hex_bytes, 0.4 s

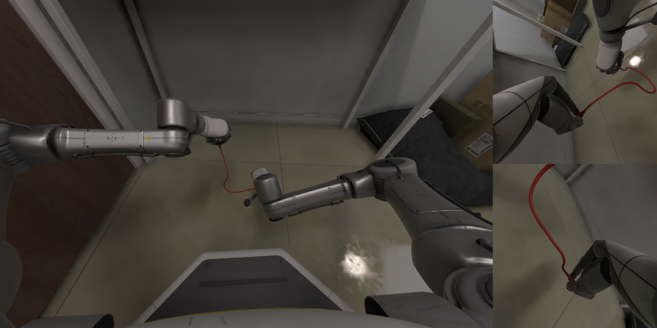R 76 629 430, 32 93 19, -37 -6 93, 0, tips 17 39 134, 18 60 136, 7 48 68, -11 46 60. L -103 426 492, -13 87 48, -97 0 -26, 0, tips 17 -39 134, 17 -60 136, 7 -49 68, -11 -47 60. Base. Head -3 48. Camera 753, 0 75 67, 100 0 0

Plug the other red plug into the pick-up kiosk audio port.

77487D6F76E579D57FFFF8008008008008008008008008008008008007F183B8308237F5837FF0800800800800800800800800800800800800800800800800800
